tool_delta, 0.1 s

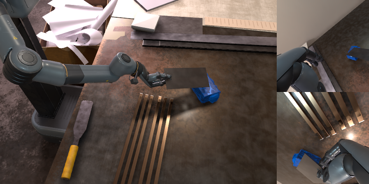R 124 736 624, 99 -1 12, 0 100 7, 0, tips 17 41 123, 24 53 124, 6 53 124, -13 51 121. L 10 366 880, 0 100 0, -99 0 17, 96, tips 17 13 122, 29 -106 123, 6 -107 125, -18 -107 121. Camera 868, 0 80 60, 100 1 0

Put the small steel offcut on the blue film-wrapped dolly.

R507501537499503501500t505528486i499484492m500492496r500497499 L500501500
